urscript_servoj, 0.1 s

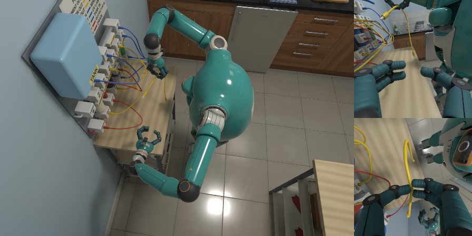R joints 114 45 -62 107 119 -99 -69, 322 -18 1155, -7 3 -100, -95 31 7, 0, tips 0 -12 129, 12 5 130, -12 5 131. L joints 28 93 -41 108 -6 68 148, 319 238 1021, -11 -98 -17, -98 14 -18, 26, tips 0 22 129, 12 -21 131, -12 -21 130. Torso joints 478. Base. Camera 104 743 2109, 7 -48 -88, -99 -15 0
servoj([1.9925, 0.7807, -1.0759, 1.8709, 2.0811, -1.7353, -1.2047]) # right
rq_move(255) # right
set_thumb([0.000, -0.012, 0.129]) # right
set_index([0.012, 0.005, 0.130]) # right
set_middle([-0.012, 0.005, 0.131]) # right
servoj([0.4878, 1.6278, -0.7230, 1.8928, -0.0972, 1.1902, 2.5793]) # left
rq_move(202) # left
set_thumb([0.000, 0.022, 0.129]) # left
set_index([0.012, -0.021, 0.131]) # left
set_middle([-0.012, -0.021, 0.130]) # left
set_torso([0.478])
set_base([0.000, 0.000, 0.0000])

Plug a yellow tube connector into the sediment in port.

servoj([2.0425, 0.7309, -1.0700, 1.7847, 2.1181, -1.7585, -1.1524]) # right
set_thumb([0.000, -0.005, 0.125]) # right
set_index([0.012, 0.001, 0.128]) # right
set_middle([-0.012, 0.000, 0.127]) # right
servoj([0.4875, 1.6268, -0.7235, 1.8920, -0.0970, 1.1908, 2.5791]) # left
rq_move(201) # left
set_thumb([0.000, 0.023, 0.129]) # left
set_index([0.012, -0.021, 0.130]) # left
